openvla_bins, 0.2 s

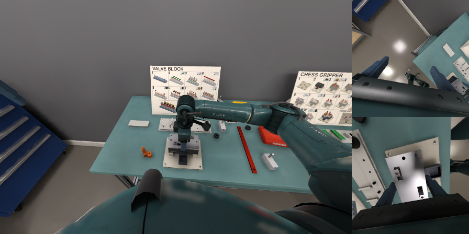R 37 110 550, 2 71 70, -8 70 -71, 75. L -460 -22 284, -13 52 84, 87 -35 35, 110. Base. Head -10 45. Camera 1395, 0 -71 -71

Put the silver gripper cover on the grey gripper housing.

128 128 128 128 128 128 205 128 128 128 128 128 128 255 128 128 128 128 128
